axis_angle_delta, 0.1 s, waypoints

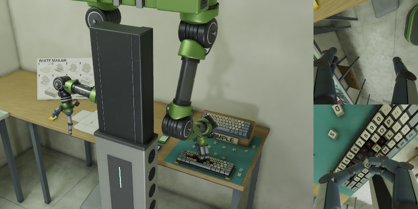R 285 -196 845, -5 -5 -100, -70 -71 7, 8, tips 0 -12 129, 12 14 130, -12 13 130. L 46 524 976, -4 36 -93, -27 -90 -33, 126, tips 0 75 145, 12 -74 147, -12 -74 147. Base. Camera -1126 -686 1933, 78 42 -47, 47 -88 0

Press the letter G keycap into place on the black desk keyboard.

right position: 0.1 0.0 -0.1; rotation: 0.42 -0.69 0.59 0.4; gripper: 0.0; thumb: 0.0 0.3 -0.1; index: 0.0 -0.4 -0.2; middle: 0.0 -0.3 -0.2
left position: 0.1 0.0 0.0; rotation: -0.26 0.04 -0.96 0.6
base: 0.0 0.0 0.0
